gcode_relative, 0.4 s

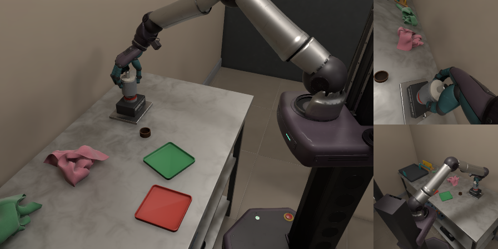R 651 -294 139, 0 0 -100, 92 39 0, 53, tips 16 13 125, 24 81 126, 6 81 125, -10 43 56, -22 42 51. Base. Camera 483 784 766, -4 -79 -61, -100 4 2

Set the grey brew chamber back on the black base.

G91 G1 X0.2 Y-0.7 Z-7.8 A0.0 B0.0 C0.0 S37.9
